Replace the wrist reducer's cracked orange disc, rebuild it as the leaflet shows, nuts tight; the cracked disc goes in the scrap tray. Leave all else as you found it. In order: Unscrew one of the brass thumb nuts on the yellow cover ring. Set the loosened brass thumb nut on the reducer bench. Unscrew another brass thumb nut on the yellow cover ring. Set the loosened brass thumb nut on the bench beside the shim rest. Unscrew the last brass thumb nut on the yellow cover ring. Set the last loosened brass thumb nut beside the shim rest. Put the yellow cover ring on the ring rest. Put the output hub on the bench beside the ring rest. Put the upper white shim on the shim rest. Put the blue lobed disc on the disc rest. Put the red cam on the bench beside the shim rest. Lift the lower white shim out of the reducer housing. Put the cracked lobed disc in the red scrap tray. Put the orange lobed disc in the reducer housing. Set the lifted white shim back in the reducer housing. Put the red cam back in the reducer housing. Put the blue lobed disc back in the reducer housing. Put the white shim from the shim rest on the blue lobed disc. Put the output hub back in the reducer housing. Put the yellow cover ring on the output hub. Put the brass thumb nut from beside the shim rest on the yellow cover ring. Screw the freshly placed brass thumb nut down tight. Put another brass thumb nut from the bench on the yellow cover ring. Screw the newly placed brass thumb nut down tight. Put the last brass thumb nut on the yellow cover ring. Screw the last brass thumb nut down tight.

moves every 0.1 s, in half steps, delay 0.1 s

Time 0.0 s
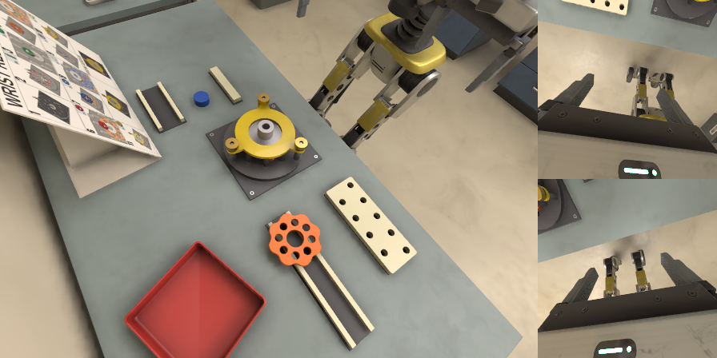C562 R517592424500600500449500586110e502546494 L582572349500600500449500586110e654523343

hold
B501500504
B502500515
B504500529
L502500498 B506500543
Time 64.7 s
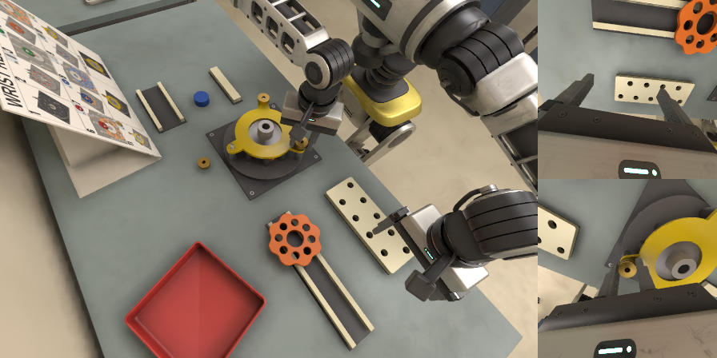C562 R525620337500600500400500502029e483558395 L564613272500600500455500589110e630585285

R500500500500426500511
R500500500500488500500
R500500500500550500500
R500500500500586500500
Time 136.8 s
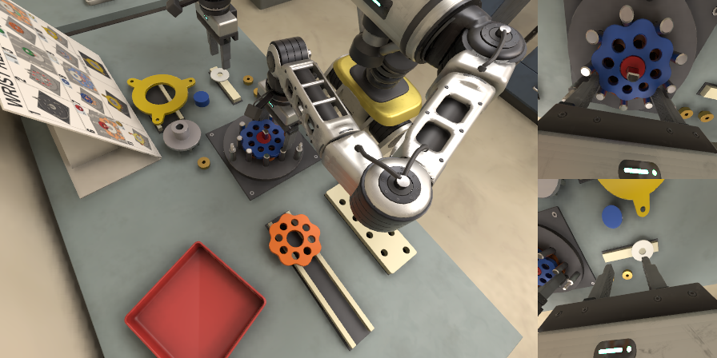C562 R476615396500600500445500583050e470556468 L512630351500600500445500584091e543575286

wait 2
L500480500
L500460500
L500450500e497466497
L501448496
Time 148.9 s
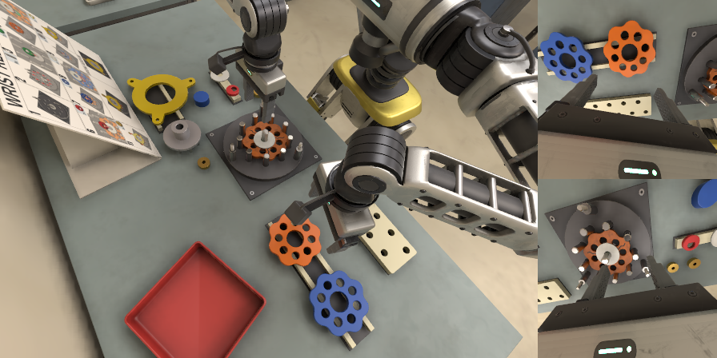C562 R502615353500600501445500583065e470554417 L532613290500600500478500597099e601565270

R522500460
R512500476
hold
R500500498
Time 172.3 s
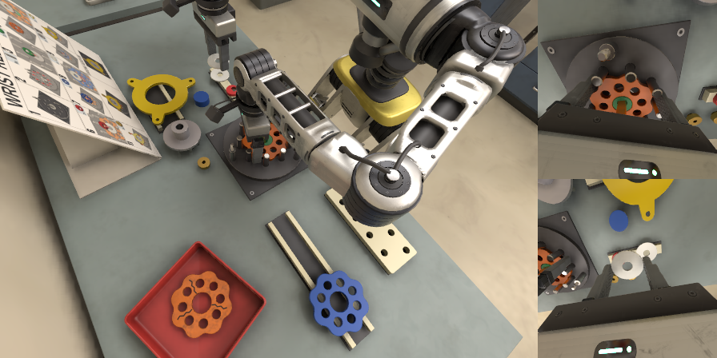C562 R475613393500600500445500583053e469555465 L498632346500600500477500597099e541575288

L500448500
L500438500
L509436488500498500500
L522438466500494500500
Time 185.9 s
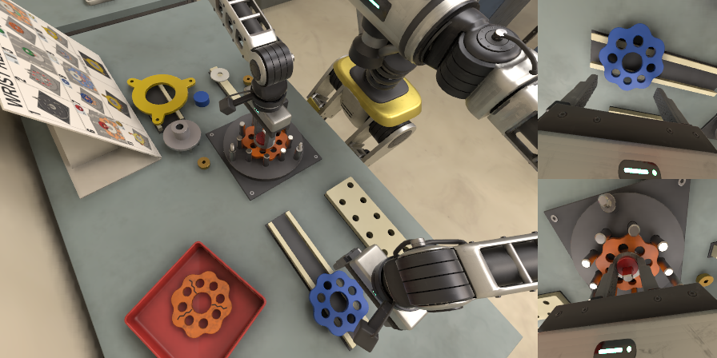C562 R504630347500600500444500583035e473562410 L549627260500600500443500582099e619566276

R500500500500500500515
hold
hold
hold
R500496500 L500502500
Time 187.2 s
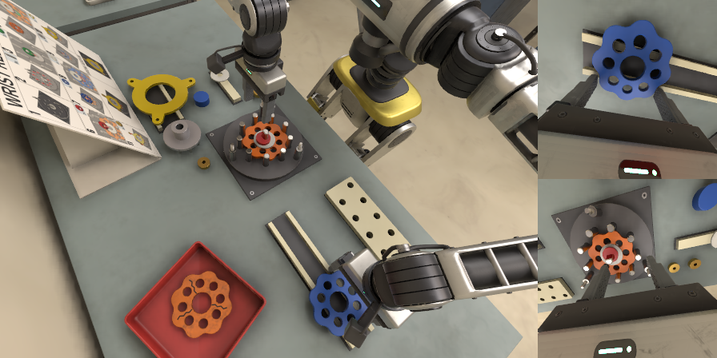C562 R497613360500600500444500583065e468553426 L549635261500600500444500583099e618566275

R451500587 L502500500500500500460
R453502588 L502500498500500500460
R453502590 L500500500500500500490
R453500590 L500500500500500500490
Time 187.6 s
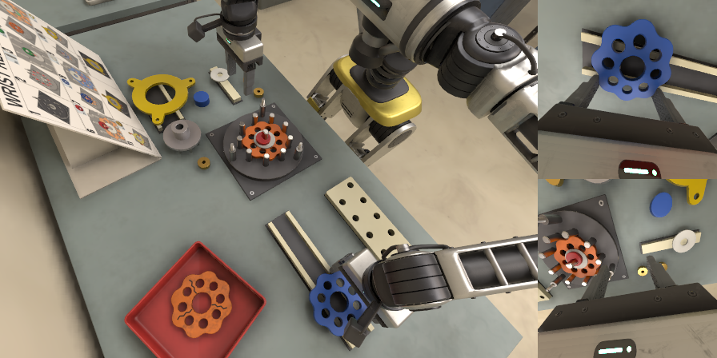C562 R486613380500600499444500583065e466554449 L549635261500600500444500583092e618566275

R453500590 L500500500500500500490
R453504588e525504598
R455518580
R462536569
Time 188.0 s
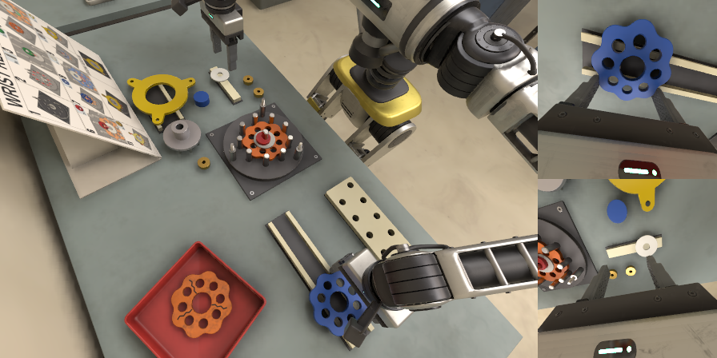C562 R476615399500600499444500583065e471556471 L549635261500600500444500583092e618566275

R478554544
R490558518
R497548503
R500532500
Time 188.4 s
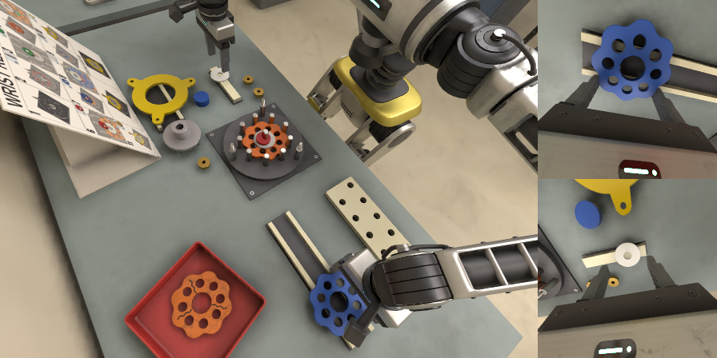C562 R473626405500600500444500583065e473562477 L549635261500600500444500583092e618566275

R500516500
R500504500500502500500
hold
hold
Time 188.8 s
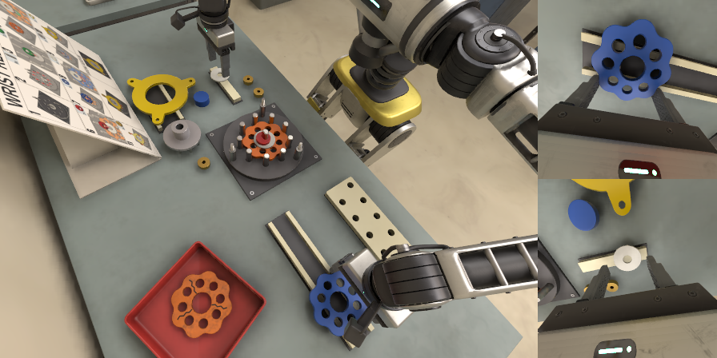C562 R473628405500600500445500584065e473563477 L549635261500600500444500583092e618566275

hold
L500478500
L500454500
L498440500
L497432503
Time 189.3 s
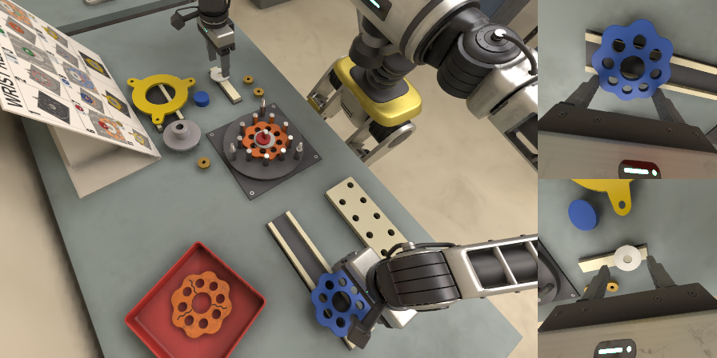C562 R473628405500600500445500584065e473563477 L549629261500600500444500583092e619565276

L491426521
L484430542
L472456568
L464482586
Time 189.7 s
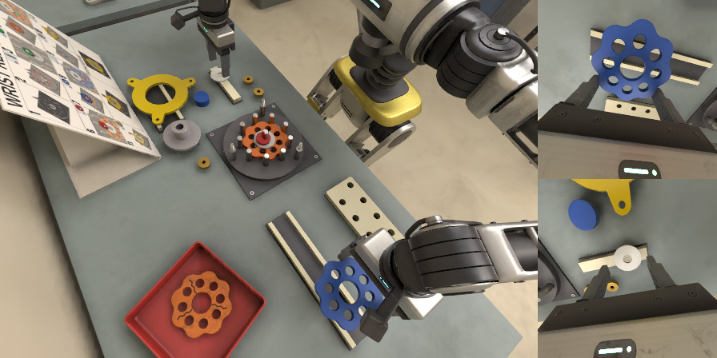C562 R473628405500600500445500584065e473563477 L546614267500600500444500583092e617565275

L463496592e459500482
Re502496500 L462500594e450496485
L460500593e440498482
L460500593e432502484
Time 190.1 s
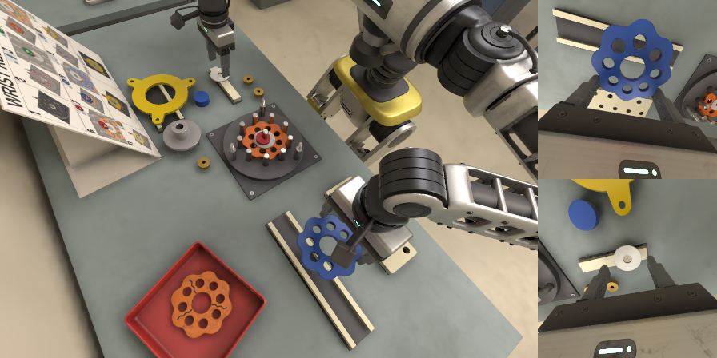C562 R473628405500600500445500584065e473562477 L538612288500600500444500583092e606565271

L463500592e423502487
L463500592502502500500e416500491
L462500594e406498497
L462500594
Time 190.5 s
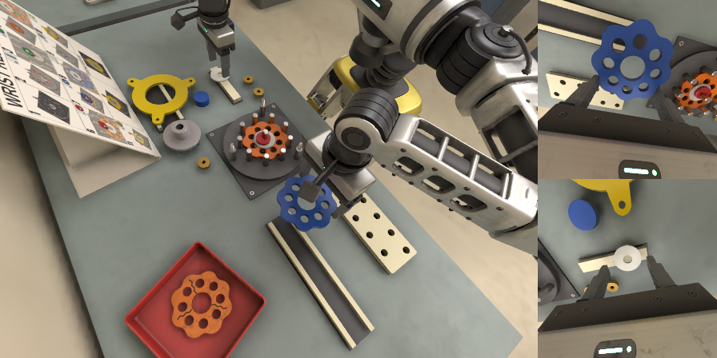C562 R473628405500600500445500584065e473563477 L529613308500600500444500583092e586565269

L462498594
L462498594
L460500593
L461502592
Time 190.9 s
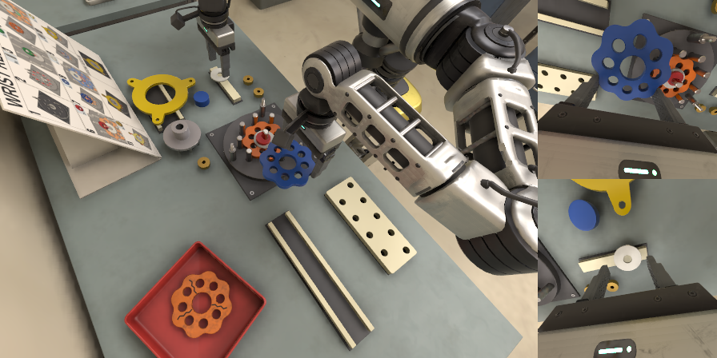C562 R473628405500600500445500584065e473563477 L521612329500600500444500583091e562565274

L463504590e401496549
L466510585e412496552
L476528560
L486544534
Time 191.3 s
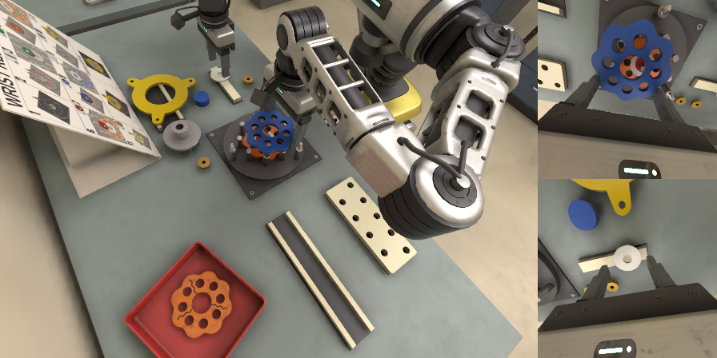C562 R473628405500600500445500584065e473563477 L513615349500600500444500583091e544566285

L495542513
L499530504
L500514500
L500504498
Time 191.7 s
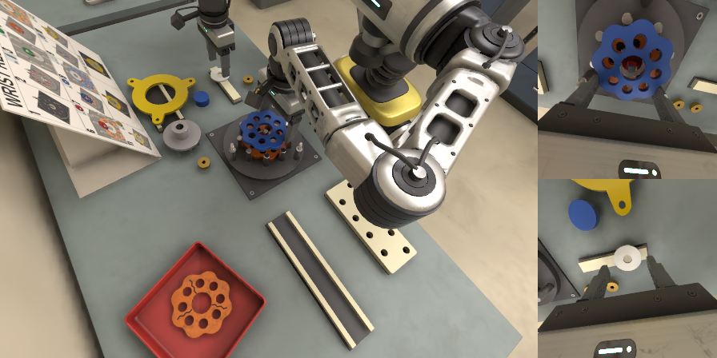C562 R473628405500600500445500584065e473563477 L512623351500600501444500583091e543570286

hold
hold
hold
L500502500498502500500
L500506500
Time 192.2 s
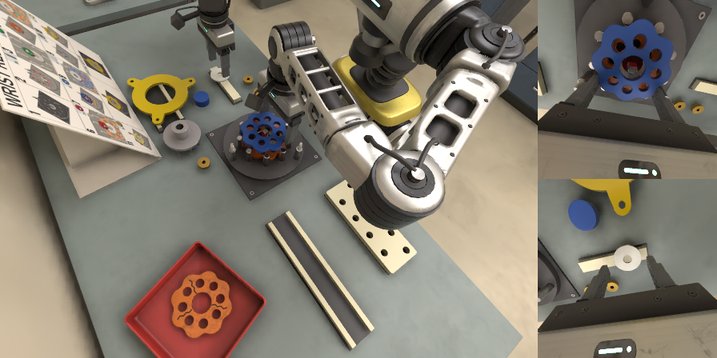C562 R473628405500600500445500584065e473563477 L512623351500600501445500583091e543570286

L498510500
L498510500
L500510500
L500510500
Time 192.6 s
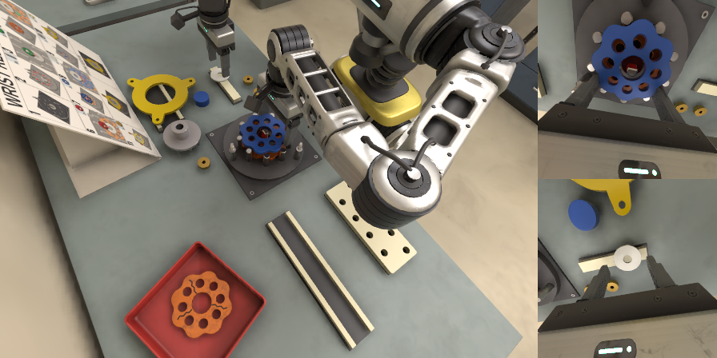C562 R473628405500600500445500584065e473563477 L512625351500600500445500584091e543571286

L500510500
L500510500
L500510500
L500510500
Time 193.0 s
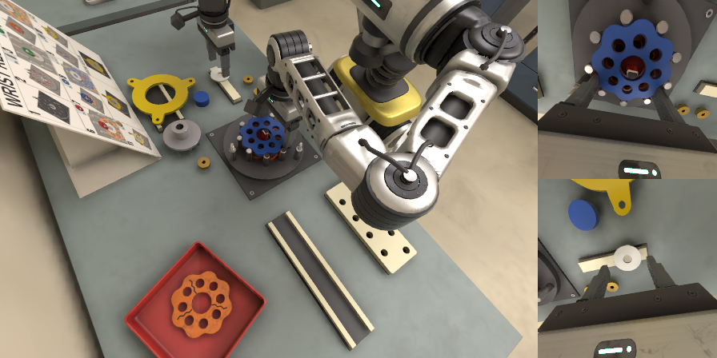C562 R473628405500600500445500584065e473563477 L512628351500600500445500584091e543572286

L500510500
L500510500
L500508500
hold
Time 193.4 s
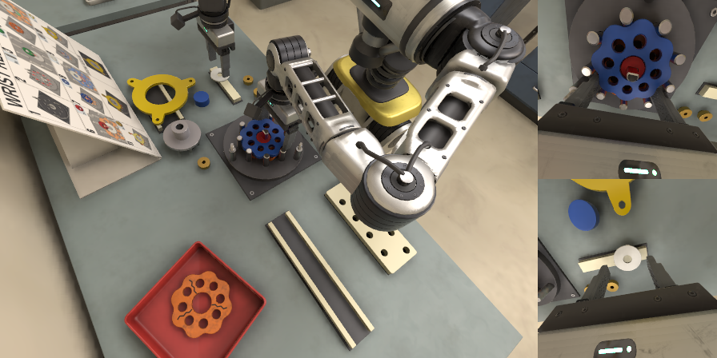C562 R473628405500600500445500584065e473563477 L512630351500600500445500584091e543573286

hold
L500500500500500500510
L500500500500500500508
hold
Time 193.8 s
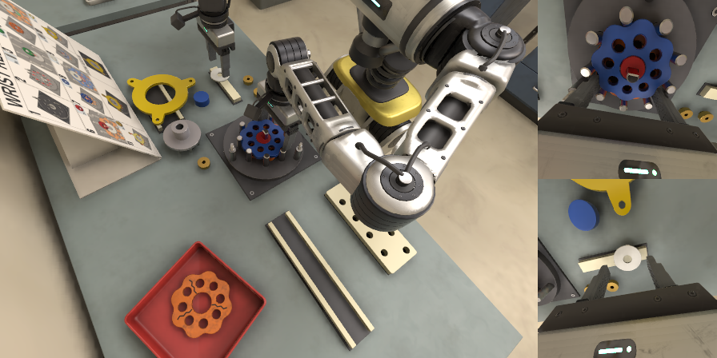C562 R473628405500600500445500584065e473563477 L512630351500600500445500584101e543573286

hold
R500502500 L500496500
R498510500 L500480500
R498520500 L500458500
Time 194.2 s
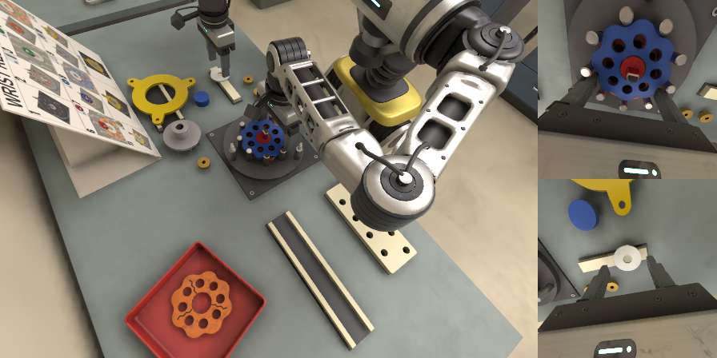C562 R473629405500600500445500584065e473563477 L512629351500600500445500584099e543572286

R500524500 L502440498
R500522502 L503432495
R500520502 L512432474
R500516500 L524440448
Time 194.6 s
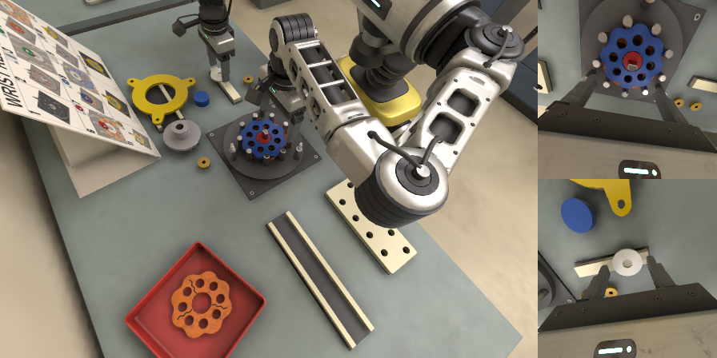C562 R473634406500600500445500584065e473565476 L512616350500600500445500584099e545565284

L535464428
R500502500500500500460 L540488415
R500500500500500500460 L541500409
R500500500500500500460 L543502409
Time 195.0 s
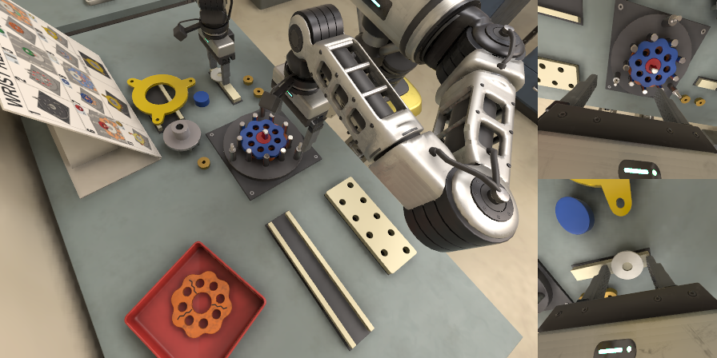C562 R473635405500600500445500584053e473566476 L520609333500600500445500584099e564564274

R500500500500500500490 L543500411
R500500500500500500490 L541500411e611496482
R500500500500500500490 L541500409
L541500409
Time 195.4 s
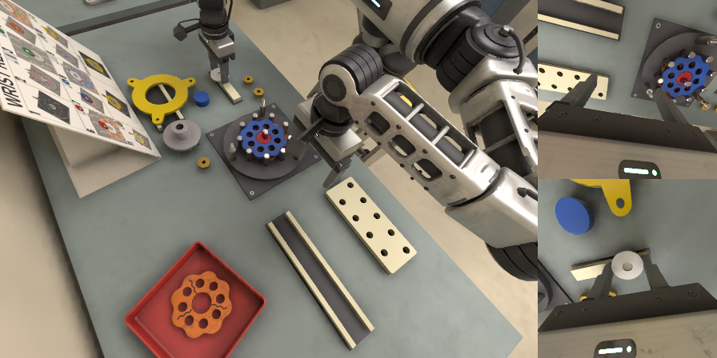C562 R473635405500600500445500584053e473566476 L529609313500600500445500584099e589564269

L543500409
L543500411
L541500411
L540500413
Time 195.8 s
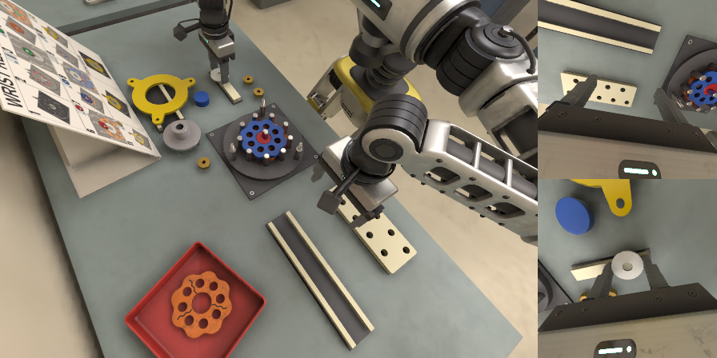C562 R473635405500600500445500584053e473566476 L539609293500600500445500584099e609564272

L536500422
L532500433
L524500450
L516500465
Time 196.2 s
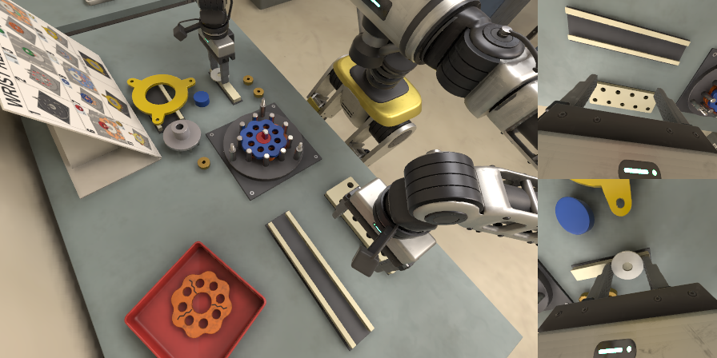C562 R473635405500600500445500584053e473566476 L547609277500600500445500584099e619564275

L506500481
L501500494
hold
hold
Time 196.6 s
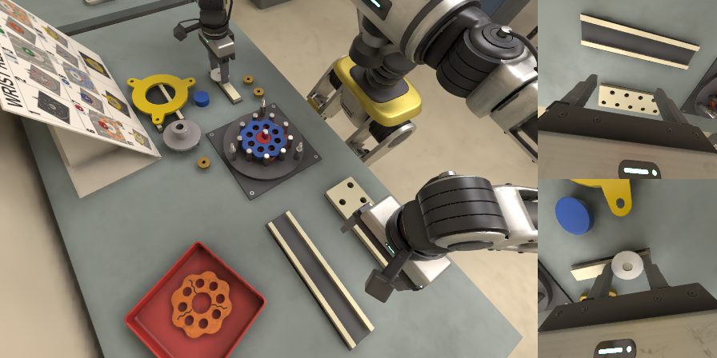C562 R473635405500600500445500584053e473566476 L548609273500600500445500584099e619564276

R500478500
R500456500e503476505
R500442500
R503434497
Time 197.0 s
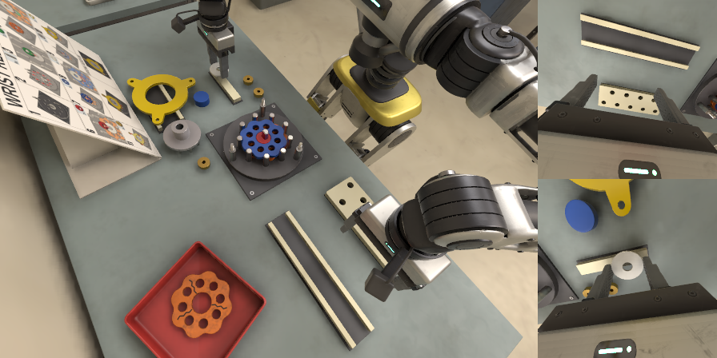C562 R473627405500600500445500584053e473562477 L548609273500600500445500584099e619564276

R511428480
R522432460
R535458436
R545484420e472480407
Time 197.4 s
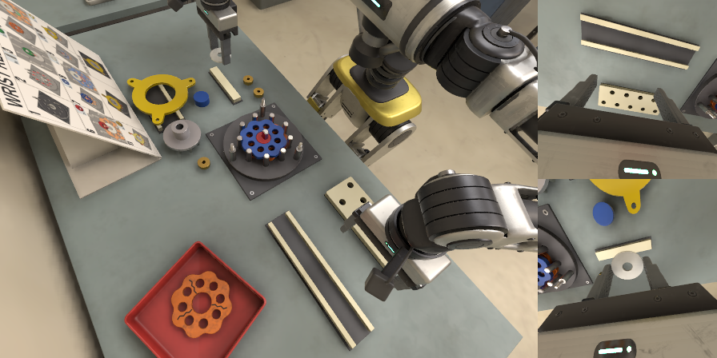C562 R478614397500600500445500584053e470556469 L548609273500600500445500584099e619564276

R547496412e476482400
R547500412e484486398
R549500413
R549500413
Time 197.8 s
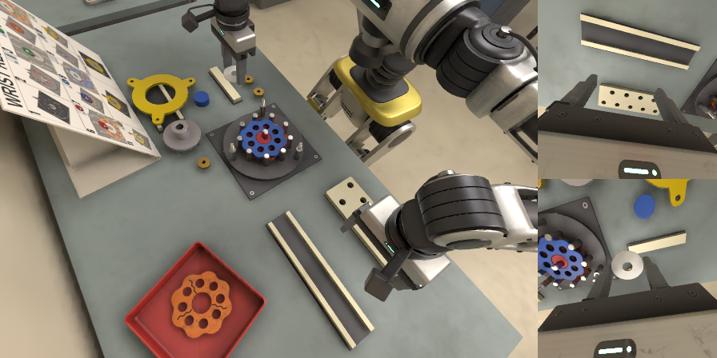C562 R488613378500600501445500584053e466553446 L548609273500600500445500584099e619564276

R549500413
R549500413500498500500
R546502414
R545506418
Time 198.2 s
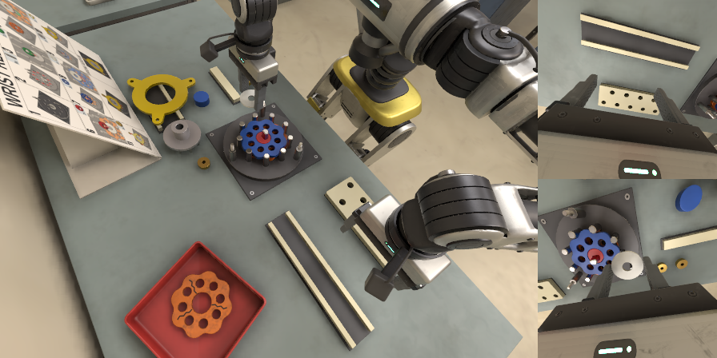C562 R499613358500600501444499583053e469553423 L548609273500600500445500584099e619564276

R537518435
R525530452
R512532474
R504526493498500500500
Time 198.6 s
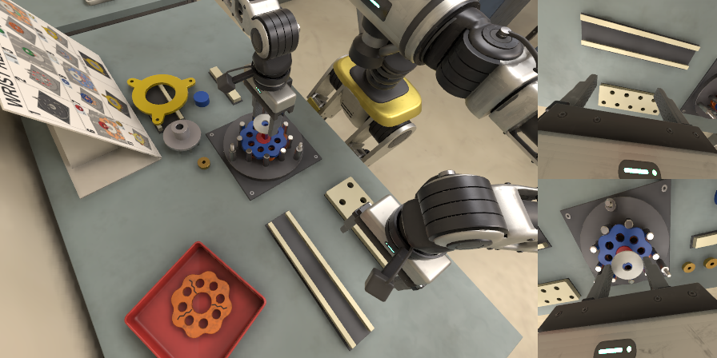C562 R505619347500600501444499583053e473556411 L548609273500600500445500584099e619564276

R500516500
hold
hold
hold
hold
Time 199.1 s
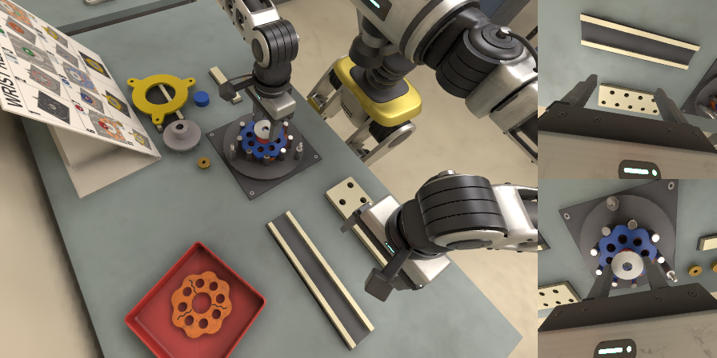C562 R505621347500600500444500583053e473557411 L548609273500600500445500584099e619564276

R500502500
R500506500
R502510502
R502510502
R500510500
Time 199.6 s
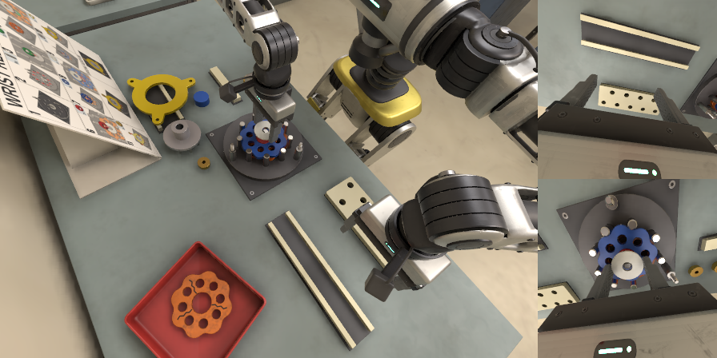C562 R505622347500600500444500583053e473558411 L548609273500600500445500584099e619564276

R498512500
R500512500
R500510500
R500510500
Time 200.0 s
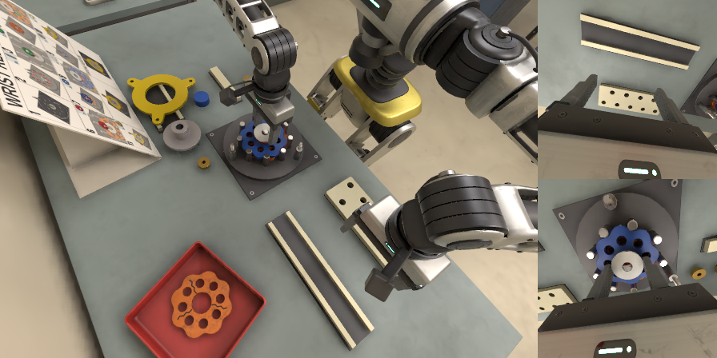C562 R505625347500600500444500583053e473560411 L548609273500600500445500584099e619564276

R500510500
R500510500
R500510500
R500508500
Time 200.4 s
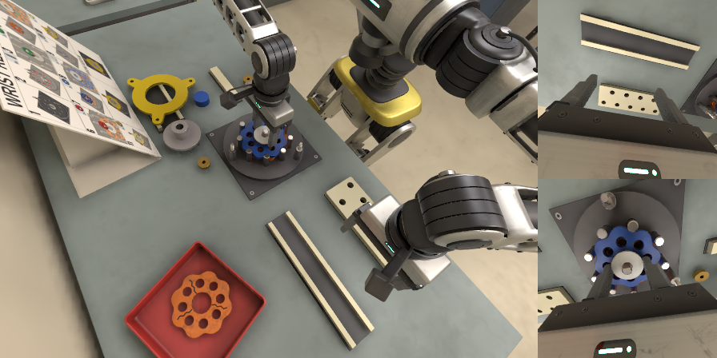C562 R505627347500600500444500583053e473561411 L548609273500600500445500584099e619564276

R500504500
hold
hold
R500500500500500500512
hold
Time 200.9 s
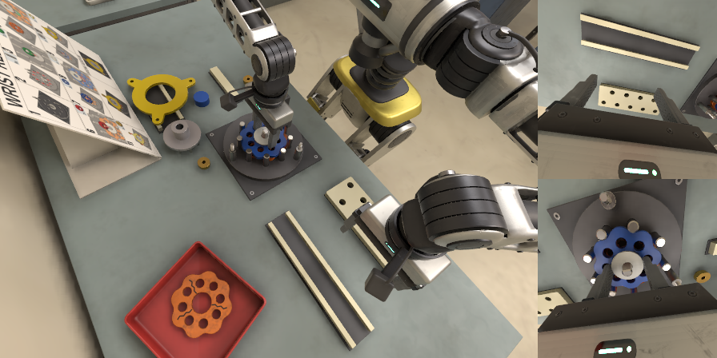C562 R505628347500600500444500583054e473561410 L548609273500600500445500584099e619564276

hold
hold
R500488500
R500466500
